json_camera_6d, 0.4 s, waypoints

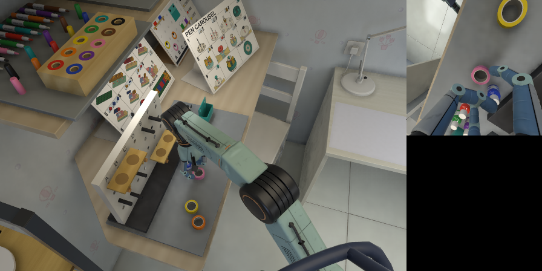R -10 114 1031, 26 66 71, -91 -8 41, 56, tips 0 29 102, 34 20 147, -34 20 147. Camera 938, -4 -62 -78
{"arm": {"position": [-0.010, 0.114, 1.031], "rotation": [-0.327, 0.749, -0.577, -0.909, -0.081, 0.409], "gripper": 0.056, "thumb": [0.000, 0.029, 0.102], "index": [0.034, 0.020, 0.147], "middle": [-0.034, 0.020, 0.147]}}

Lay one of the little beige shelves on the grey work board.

{"arm": {"position": [-0.011, 0.088, 1.014], "rotation": [-0.326, 0.747, -0.579, -0.945, -0.244, 0.218], "gripper": 0.056, "thumb": [0.000, 0.029, 0.102], "index": [0.034, 0.020, 0.147], "middle": [-0.034, 0.020, 0.147]}}
